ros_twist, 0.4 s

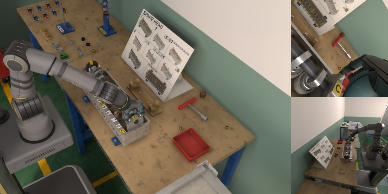R 407 -239 147, 0 -11 -99, 100 0 0, 45, tips 13 0 105, 13 76 105, 5 38 53. Base. Camera -20 -934 1101, 39 58 -72, 84 -55 2

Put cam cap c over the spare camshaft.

twist: {linear: {x: 0.000, y: 0.000, z: 0.000}, angular: {x: 0.00, y: 0.00, z: 0.00}}
gripper: {position: 0.054}
thumb: {thumb_x: 0.000, thumb_y: -0.067, thumb_z: -0.003}
index: {index_x: -0.003, index_y: 0.072, index_z: 0.002}
middle: {middle_x: 0.000, middle_y: 0.000, middle_z: 0.003}
cmd_vel: {linear: {x: 0.000, y: 0.000}, angular: {z: 0.000}}
